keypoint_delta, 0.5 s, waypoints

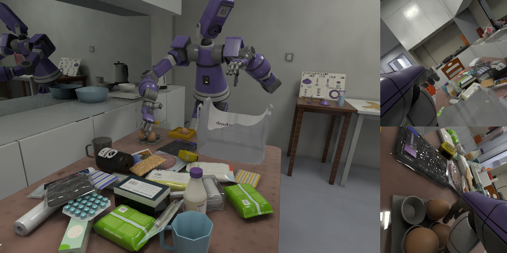R -229 426 1152, -37 91 -17, 41 0 -91, 35, tips 15 12 124, 15 81 125, 6 43 74, -10 40 66. L 204 129 1125, -20 89 -40, 40 45 80, 96, tips 15 26 115, 21 -120 115, 4 -120 116, -13 -121 113. Base. Camera 465, 1 31 95, 100 -4 0

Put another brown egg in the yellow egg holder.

R499500501505500490496500509t500508500i500492500m500500499r500500500 L500500500t500500500i500499500m500500500 B500500500
